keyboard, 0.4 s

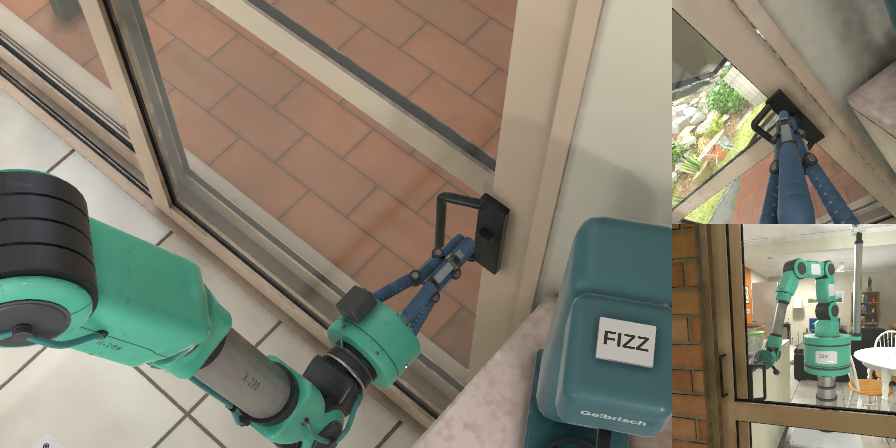R 95 1226 671, 67 0 74, 74 0 -67, 2. Camera 2204, -4 86 50, 100 5 0

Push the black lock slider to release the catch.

> d23 f2 w24 x2
